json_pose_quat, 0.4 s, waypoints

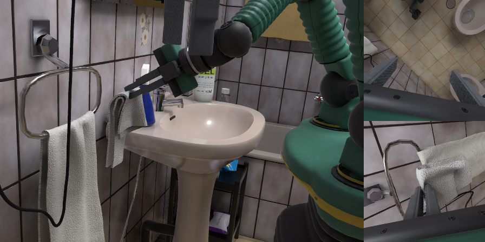R 567 102 981, 84 -8 -53, -53 5 -85, 7. L 378 467 1131, 0 0 -100, -47 88 0, 110. Base. Camera 286 907 1157, 19 -94 -27, -97 -22 8
{"right": {"position": [0.567, 0.102, 0.981], "rotation": [0.326, -0.586, 0.649, -0.359], "gripper": 0.007}, "left": {"position": [0.378, 0.467, 1.131], "rotation": [0.001, -0.242, 0.970, -0.001], "gripper": 0.110}, "base": [0.000, 0.000, 0.000]}

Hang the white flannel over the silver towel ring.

{"right": {"position": [0.706, 0.096, 0.952], "rotation": [0.326, -0.583, 0.649, -0.364], "gripper": 0.005}}
